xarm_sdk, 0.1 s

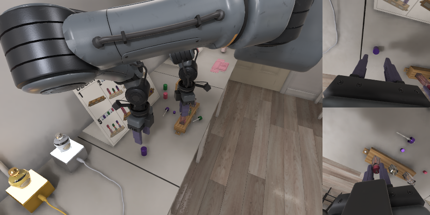R 241 25 900, 0 0 -100, 64 -77 0, 20. L 323 246 913, 0 0 -100, 1 -100 0, 46. Camera 46 624 1440, 35 -68 -64, -89 -46 0
right.set_servo_cartesian([241.1, 24.8, 900.0, -180.0, -0.1, 40.0])
right.set_gripper_position(179)
left.set_servo_cartesian([323.1, 246.2, 913.2, 179.8, 0.0, 0.3])
left.set_gripper_position(413)

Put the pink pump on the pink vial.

right.set_servo_cartesian([241.0, 24.6, 900.0, -180.0, -0.1, 40.0])
right.set_gripper_position(315)
